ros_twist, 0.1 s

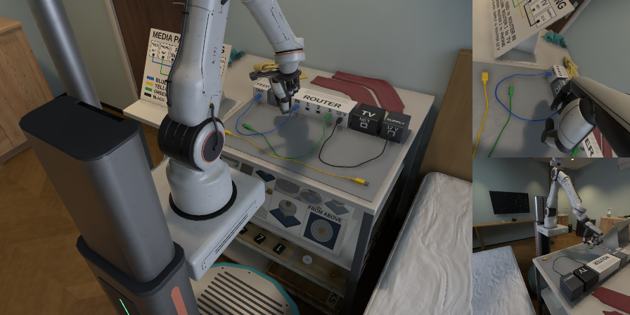R 579 68 91, 3 -14 -99, 73 68 -7, 10, tips 24 44 155, 25 89 157, 9 62 105, -14 57 94, -30 56 85. Base. Camera -373 -469 797, 59 48 -65, 58 -81 -8

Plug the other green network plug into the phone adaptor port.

twist: {linear: {x: -0.020, y: 0.053, z: -0.005}, angular: {x: -0.03, y: 0.02, z: 0.71}}
gripper: {position: 0.010}
thumb: {thumb_x: 0.000, thumb_y: 0.000, thumb_z: 0.000}
index: {index_x: 0.000, index_y: 0.000, index_z: 0.000}
middle: {middle_x: 0.000, middle_y: 0.000, middle_z: 0.000}
ring: {ring_x: 0.000, ring_y: 0.000, ring_z: 0.000}
little: {little_x: 0.000, little_y: 0.000, little_z: 0.000}
cmd_vel: {linear: {x: 0.000, y: 0.000}, angular: {z: 0.00}}
